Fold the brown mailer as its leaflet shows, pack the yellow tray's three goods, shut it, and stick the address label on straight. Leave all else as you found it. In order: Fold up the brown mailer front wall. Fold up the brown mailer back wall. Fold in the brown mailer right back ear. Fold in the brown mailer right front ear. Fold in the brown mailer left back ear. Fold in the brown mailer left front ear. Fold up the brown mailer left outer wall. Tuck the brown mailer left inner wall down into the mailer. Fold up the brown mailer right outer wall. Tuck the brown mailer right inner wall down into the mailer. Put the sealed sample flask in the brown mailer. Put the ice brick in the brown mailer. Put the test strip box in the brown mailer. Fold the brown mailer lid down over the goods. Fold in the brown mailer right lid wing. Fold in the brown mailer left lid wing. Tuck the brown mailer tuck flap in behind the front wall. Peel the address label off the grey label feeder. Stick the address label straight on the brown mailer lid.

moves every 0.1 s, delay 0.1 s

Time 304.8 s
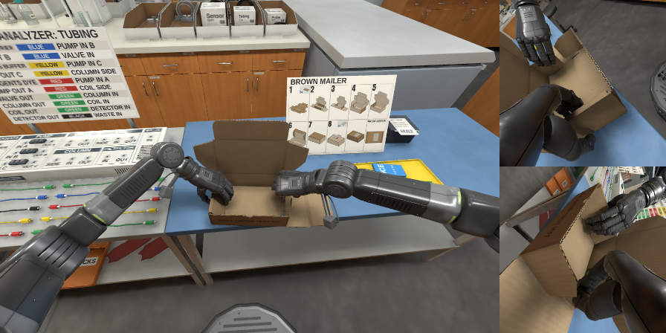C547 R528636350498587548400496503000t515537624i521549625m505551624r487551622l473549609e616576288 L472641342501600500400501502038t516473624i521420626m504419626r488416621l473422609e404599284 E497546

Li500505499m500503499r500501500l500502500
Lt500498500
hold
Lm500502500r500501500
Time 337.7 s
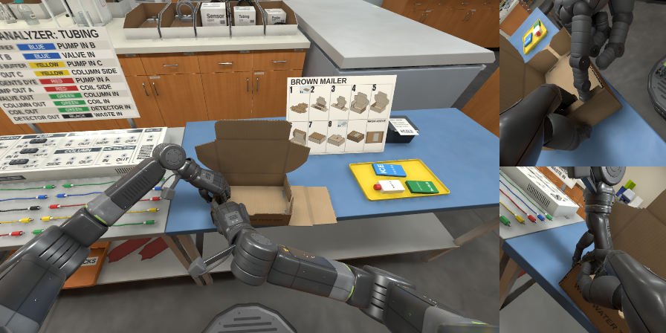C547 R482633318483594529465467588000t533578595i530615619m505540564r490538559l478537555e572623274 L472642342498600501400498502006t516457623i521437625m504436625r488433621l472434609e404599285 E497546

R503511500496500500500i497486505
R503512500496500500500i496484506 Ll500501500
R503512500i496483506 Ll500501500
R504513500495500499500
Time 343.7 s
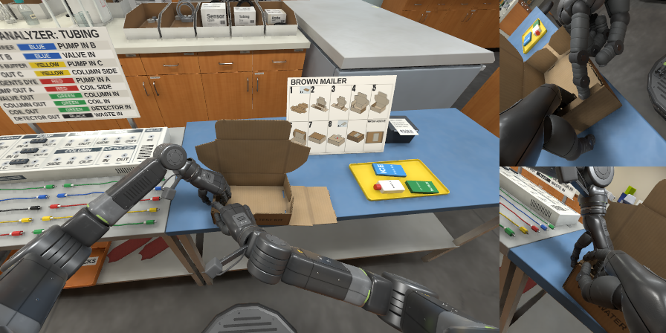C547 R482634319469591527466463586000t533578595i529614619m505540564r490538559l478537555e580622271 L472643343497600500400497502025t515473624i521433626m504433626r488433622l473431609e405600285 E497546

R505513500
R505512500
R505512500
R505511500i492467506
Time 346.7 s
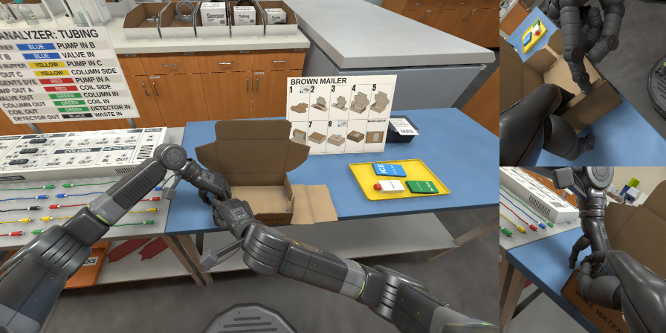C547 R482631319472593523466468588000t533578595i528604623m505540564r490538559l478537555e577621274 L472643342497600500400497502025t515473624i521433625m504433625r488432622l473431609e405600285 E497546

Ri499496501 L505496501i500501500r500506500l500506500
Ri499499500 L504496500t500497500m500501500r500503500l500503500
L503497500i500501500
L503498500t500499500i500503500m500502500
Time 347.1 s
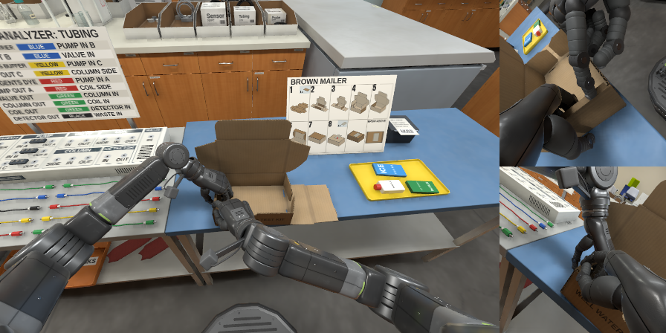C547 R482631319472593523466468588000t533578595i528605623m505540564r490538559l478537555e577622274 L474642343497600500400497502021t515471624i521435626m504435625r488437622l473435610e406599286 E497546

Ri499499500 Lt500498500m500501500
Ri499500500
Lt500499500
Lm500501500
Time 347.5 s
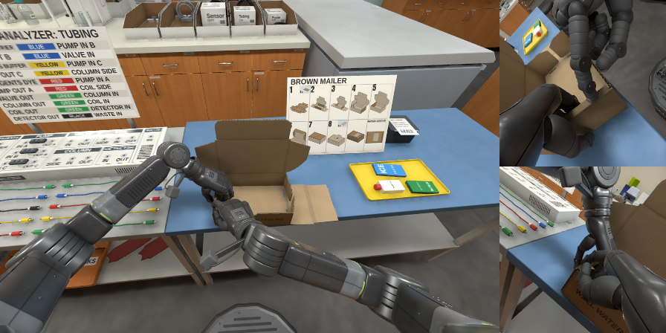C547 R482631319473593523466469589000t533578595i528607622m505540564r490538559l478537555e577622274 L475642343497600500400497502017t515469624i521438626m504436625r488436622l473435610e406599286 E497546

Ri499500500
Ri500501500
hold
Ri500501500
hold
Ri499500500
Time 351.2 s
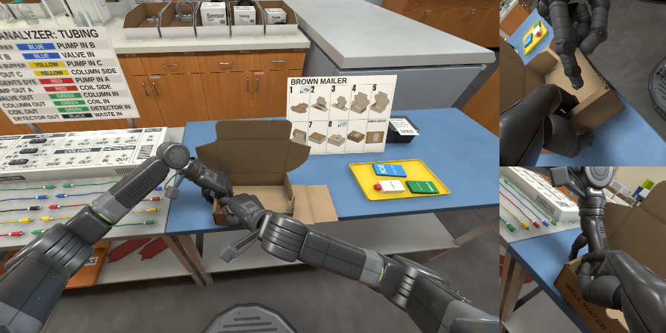C547 R491628320473595516453473584000t533578595i529610622m505540564r490538559l478537555e589615277 L474642342497600500400497502016t515469624i521438626m504437625r488436622l473435610e406599285 E497546

R524497504498488499500
R524497505498488498500
R524497505498488498500
R524498505497488499500
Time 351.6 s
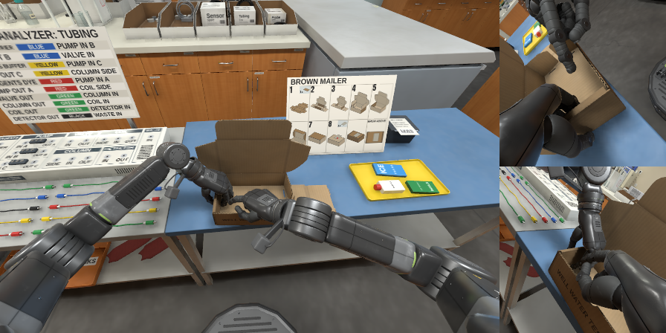C547 R501627322473596509440476576000t533578595i529610622m505540564r490538559l478537555e601605279 L474642342497600500400497502016t515469624i521438626m504437625r488436622l473435610e406599285 E497546

R523498504497488499500
R523498505498488499500e526470502
R521497505498489499500
R514498503499493499500
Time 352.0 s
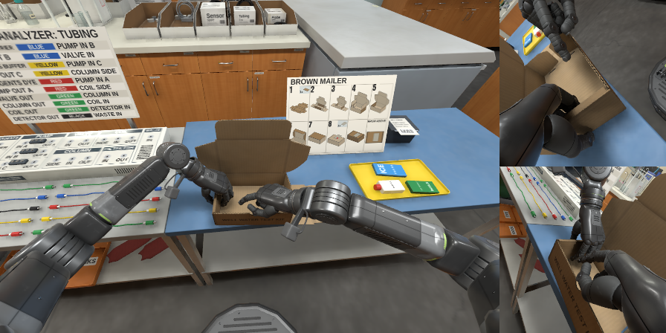C547 R508627323473596502429479567000t533578595i529610622m505540564r490538559l478537555e609597279 L474642342497600500400497502016t515469624i521438626m504437625r488436622l473435610e406599285 E497546

hold
hold
hold
hold
hold
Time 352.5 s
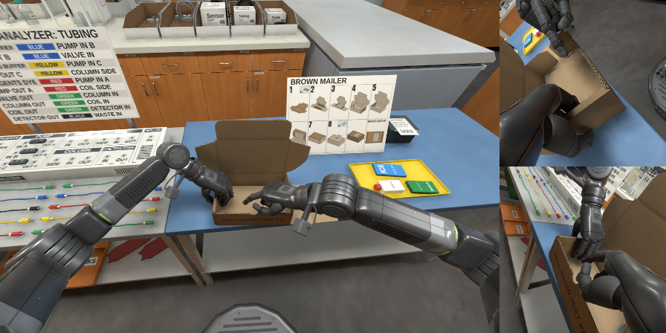C547 R511626324474597500426480564000t533578595i529610622m505540564r490538559l478537555e613593279 L474642342497600500400497502016t515469624i521438626m504437625r488436622l473435610e406599285 E497546

R499499499
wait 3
L499494499500499499500t500501500i500499500
L499487499500498499500t500502500i500498500m500498500r500498500l500498500
L499479499500496498500
L499473500500496497500
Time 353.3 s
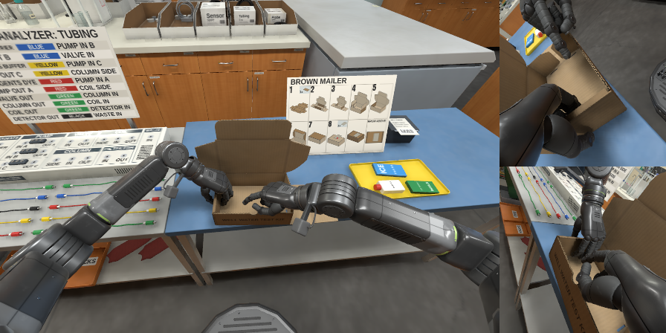C547 R511626324474597500426480564000t533578595i529610622m505540564r490538559l478537555e613593279 L474639342498600500400498500019t515470624i521436626m504436625r488436622l473434610e404599285 E497546

L498470500500497498500
L498470499
L498475498500499500500e494489505
L499481499t500497500i500503500m500502500r500503500l500504500
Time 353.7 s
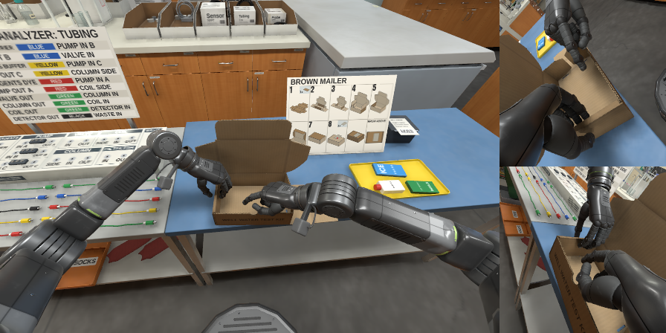C547 R511626324474597500426480564000t533578595i529610622m505540564r490538559l478537555e613593279 L474628342500600500400500497020t515471624i521436626m504435625r488435622l473433610e402595287 E497546

L499489499t500495500i500506500m500505500r500506500l500506500
L499494499
Lt500496500i500506500m500505500r500506500l500506500
Lt500496500i500506500m500505500r500506500l500506500
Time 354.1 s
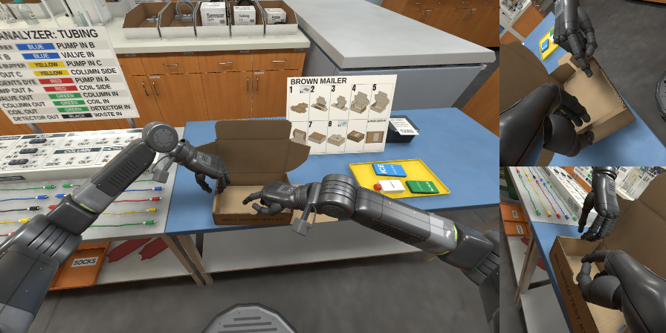C547 R511626324474597500426480564000t533578595i529610622m505540564r490538559l478537555e613593279 L474624342501600500400501496011t515466624i521441626m504439625r488440622l472438610e402593287 E497546

L499499499t500496500i500506500m500505500r500506500l500506500
Lt500496500i500506499m500505500r500506500l500506500
Lt500496500m500505500
Lt500496500m500505500
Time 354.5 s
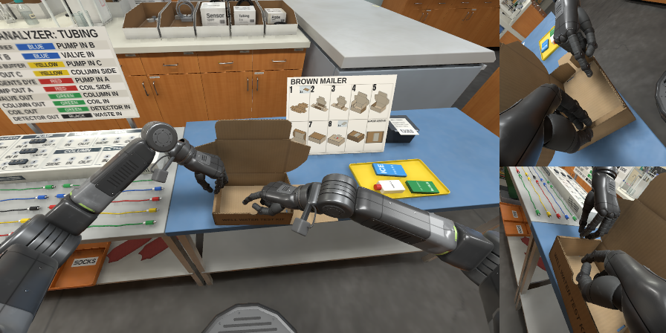C547 R511626324474597500426480564000t533578595i529610622m505540564r490538559l478537555e613593279 L473624342501600500400501496001t515462624i521447626m504445625r488446622l472445610e401593287 E497546

Lt500495500i500501500
Lt500495498i500503499m500501499
Lt501485494i499509497m500504498
Lt503474488i499516494m501507497
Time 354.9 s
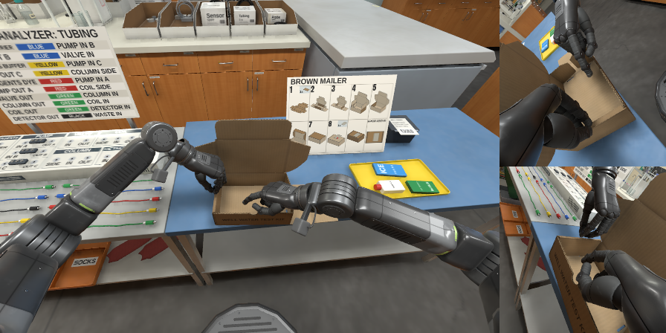C547 R511626324474597500426480564000t533578595i529610622m505540564r490538559l478537555e613593279 L473624342501600500400501496000t515459624i521448626m504449625r488449622l472447610e401593287 E497546

Lt505469484i498519491m501508496
hold
Lt503485494i495509496m500505498
Lt505476486i496515492m501509495
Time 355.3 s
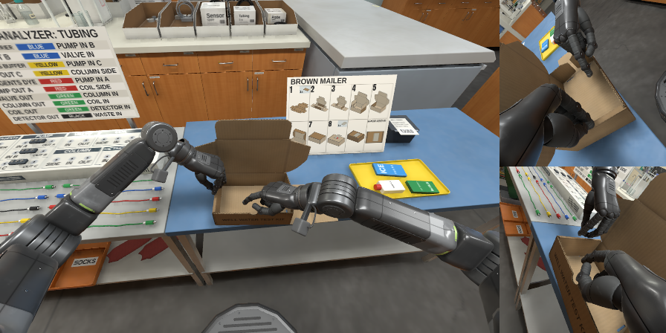C547 R511626324474597500426480564000t533578595i529610622m505540564r490538559l478537555e613593279 L473624342501600500400501496000t514450621i523452625m504450625r488449622l472447610e401593287 E497546

Lt505477488i497515493m501508496
Lt505482491i498513494m501507496
Lt505480489i498514493m500508496
Lt505481490i499514493
Lt506480490m501508496
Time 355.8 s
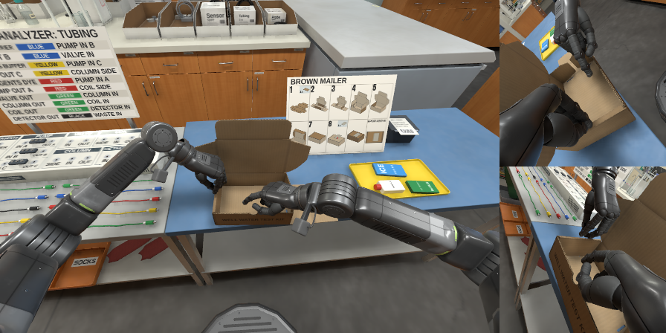C547 R511626324474597500426480564000t533578595i529610622m505540564r490538559l478537555e613593279 L473624342501600500400501496000t513450622i521450625m503449625r488449622l472447610e401593287 E497546

Lt506480489i499514493
Lt508478488m503510495
Li501514493
Lt507476487i499515493m502511495
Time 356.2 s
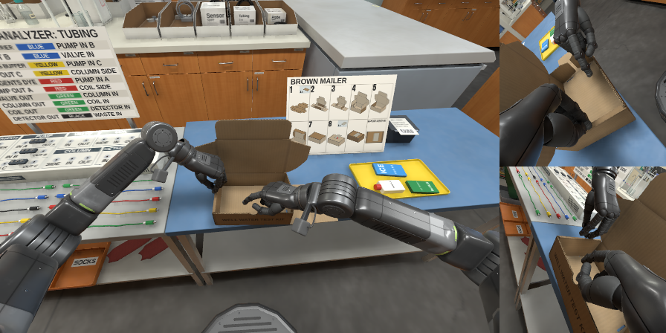C547 R511626324474597500426480564000t533578595i529610622m505540564r490538559l478537555e613593279 L473624342501600500400501496000t513450621i521452624m504448626r488449622l472447610e401593287 E497546

L501499499i498515493
L503500499500499500500
L505501499500498500500t506479489i499513494m499510495
L505501499t505481490i499512494
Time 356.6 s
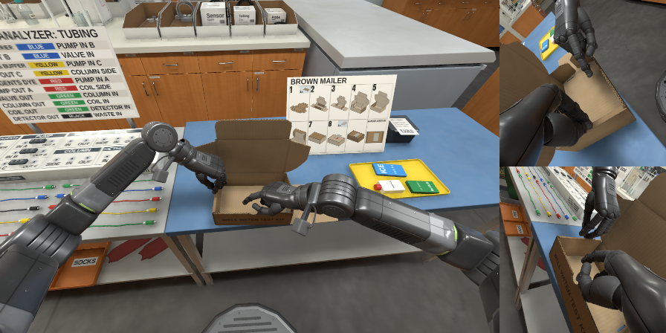C547 R511626324474597500426480564000t533578595i529610622m505540564r490538559l478537555e613593279 L474624342501600500400501495000t513450622i521452625m505447626r488449622l472447610e402594287 E497546

Lt505483491m500509495
Lt506485492i500510495m502508496
L499500499t508482491i502511495m502509495
L499501499t508477487i501514493m502511494
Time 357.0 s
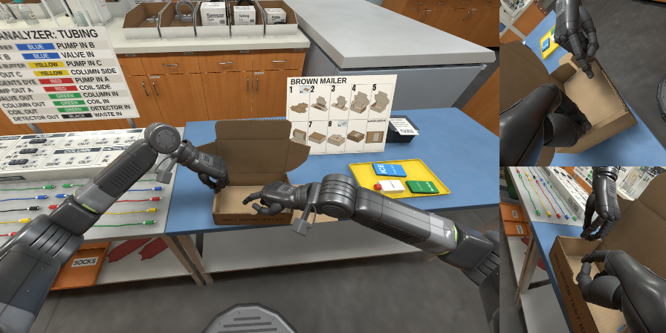C547 R511626324474597500426480564000t533578595i529610622m505540564r490538559l478537555e613593279 L475624342500600500400500494000t511450621i519453624m503447626r488449622l472447610e402594287 E497546

L499502499t507476487i499514493m501511494
L500502500
L500502499
L500502499t507479488i499513494
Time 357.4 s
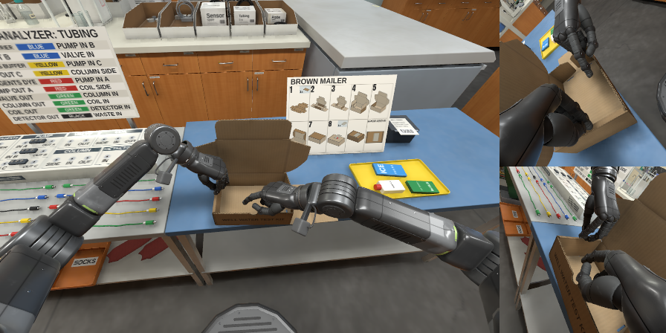C547 R511626324474597500426480564000t533578595i529610622m505540564r490538559l478537555e613593279 L475625342501600500400501494000t512449621i520454624m502448626r488449622l472447610e402594287 E497546

L500503499500499500500t507480489i499512494m503510495
L500504499t507481489
L500505498500500500500t506481490i499511495
Lt506478487i498512494m501511495
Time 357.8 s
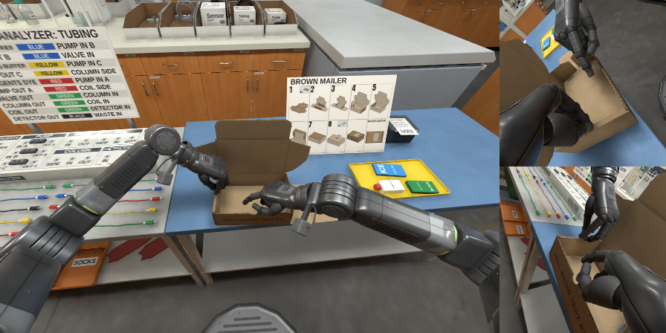C547 R511626324474597501426480564000t533578595i529610622m505540564r490538559l478537555e613593279 L475626342501600501400501493000t513449621i521455623m504447626r488449622l472447610e402595287 E497546

L499506498t506477487
L500507500t507478488
L500508500t507479489i499510495m501511495
L499509500
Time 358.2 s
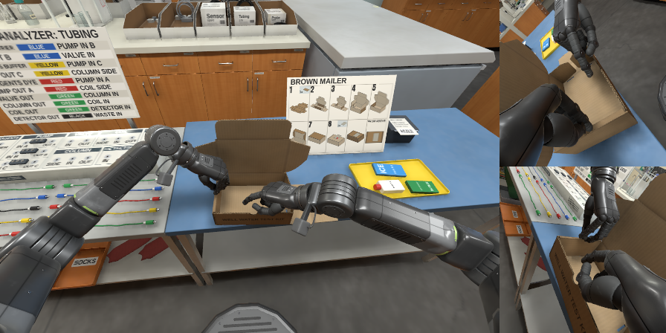C547 R511626324474597501426480564000t533578595i529610622m505540564r490538559l478537555e612593280 L475626342501600501400501494000t512450621i520456623m504447626r488449622l472447610e402595287 E497546

Lt506480489
L499510497t506478488i497509496m501511495r500504500l500502500
L499511497t505483491i497506497m501509495l500504500
Lt504488494i498503498m501508496
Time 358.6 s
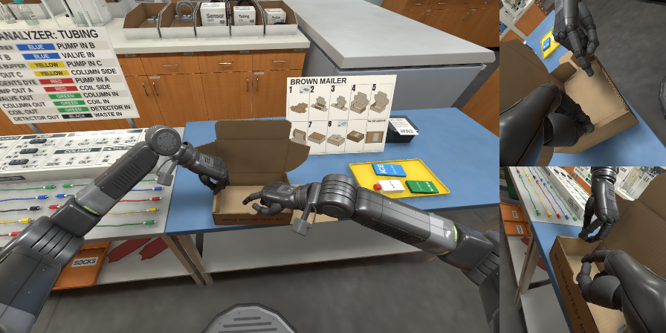C547 R511626324474597501426480564000t533578595i529610622m505540564r490538559l478537555e612593280 L475626343501600501400501494000t513450621i522459622m503448626r487451622l472449610e402595287 E497546

Lt504493497i499500500m502507497r501504498
Lt503498499i499496501m501505498
Lt503500501i500496502m501504498r500502499
R499499501
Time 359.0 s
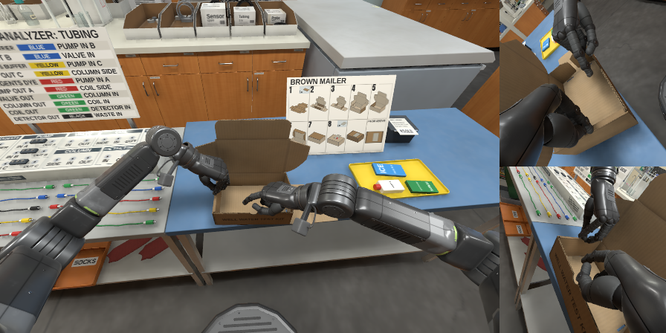C547 R511626324474597501426480564000t533578595i529610622m505540564r490538559l478537555e612593280 L475626343501600501400501494000t512451621i520460622m503448626r487452622l472451610e402595287 E497546

Lm501505498
Lt504503502i500492503m501503499r500498499l500496500
Lm501504498
hold
R499500502500499500500 Lt504502501i501493502
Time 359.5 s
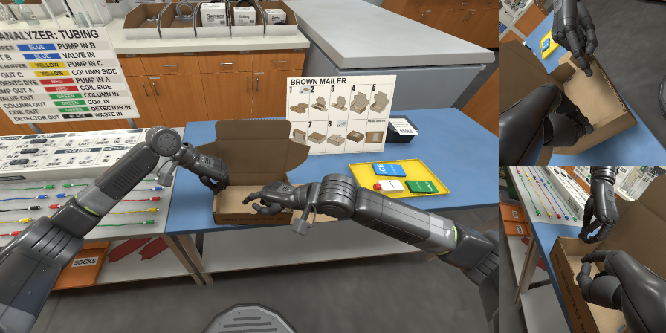C547 R511626324474597501426480564000t533578595i529610622m505540564r490538559l478537555e612593280 L475626343501600501400501494000t511450621i520459622m504447627r487450621l472448610e402595287 E497546

R498501508501496501500 Lt504501501
R496502515503493501500 Li501494502
R495504519505491501500 Lt504500501
R494505519505490501500 Lt504499500
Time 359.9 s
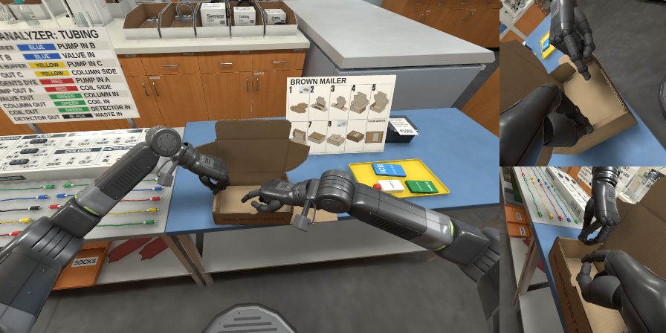C547 R509627328473596502421477557000t533578595i529610622m505540564r490538559l478537555e611592282 L475626343501600501400501494000t512450621i520460622m504447627r487450621l472447610e402595287 E497546

R494507516505490501500 Li500495502
R494507514505491501500 Lt504498500m501506498r501501500
R493508513505491502500 Lt504497499i500496501m501506497
R492508512505491503500 Lt504496499
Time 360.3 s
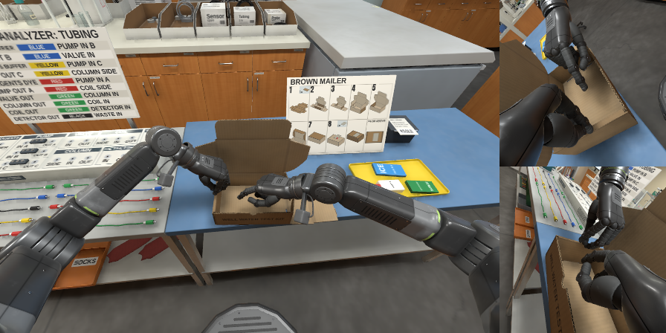C547 R507629333471596505416473546000t533578595i529610622m505540564r490538559l478537555e609592285 L475626342501600501400501494000t511450621i520460622m504447627r488450621l472447610e402595287 E497546

R492510512505491503500 Lt504497500
R491512511505491503500 Lt505492497i500498500m500507496
R490514510505490504500
R490515509505490504500 Lt505494498i500497501m501507497
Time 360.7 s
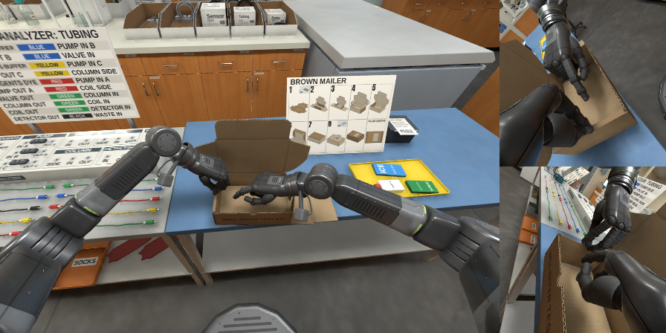C547 R503634338466594507412465531000t533578595i529610622m505540564r490538559l478537555e605593288 L475626342501600501400501494000t511450621i520460622m503447626r488451621l472447610e402595287 E497546

R490515508504491504500 L498510500t505490496i500499500m502508497r500501499
R490515508504491504500 Lt506488495i500500499
R488516507504491505500
R486517506503491505500
